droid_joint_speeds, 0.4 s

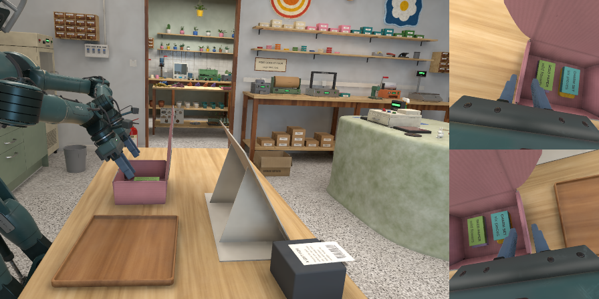R joints 88 39 -103 117 48 -74 87, 489 -127 907, 54 0 -84, 0 -100 0, 31. L joints 81 36 -95 116 46 -80 86, 487 107 909, 54 0 -84, 0 -100 0, 31. Torso joints 385. Base. Camera 595 -1142 1244, 18 95 -24, 98 -17 5

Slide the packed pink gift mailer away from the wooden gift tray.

[-0.26, -0.14, -0.06, -0.42, -0.22, 0.26, -0.07, 0.72, -0.23, -0.10, -0.08, -0.40, -0.22, 0.30, -0.10, 0.72, 0.000, 0.000, 0.000, 0.000]
